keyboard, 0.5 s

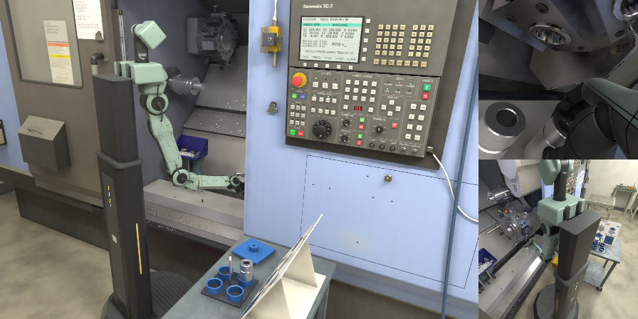R 164 1007 1963, 33 94 6, 93 -34 17, 43, tips 20 26 148, 31 87 149, 8 87 149, -13 49 77. Base. Camera 1688, 1 34 94, 100 -2 0

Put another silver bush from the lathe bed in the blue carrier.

> a17 r15 s10 x17 thumb 0 3 -2 index -1 -4 -1 middle 0 -4 -1 ring 0 1 -5
